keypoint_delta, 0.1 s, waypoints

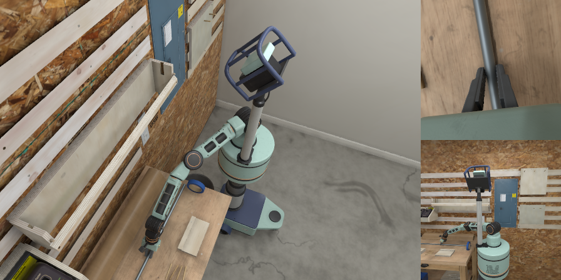R -244 1642 460, -18 87 -46, -93 0 36, 17. Camera 1642, 4 79 61, 100 -5 0

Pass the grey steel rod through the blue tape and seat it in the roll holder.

R500492499484501510516501497
